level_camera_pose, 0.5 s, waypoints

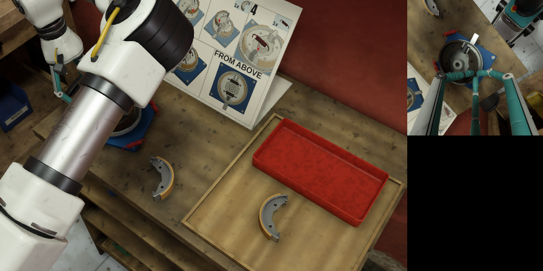R -261 800 686, 18 98 -6, -93 19 30, 8, tips 0 -9 200, 8 6 199, -9 6 199. Base. Camera 858, 0 81 59, 100 0 0
R435700422518598494407519530008t500500500i500500500m500500500 B500500500

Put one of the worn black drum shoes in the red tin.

R438690421518598494407519530000t500513496i491491495m509492496
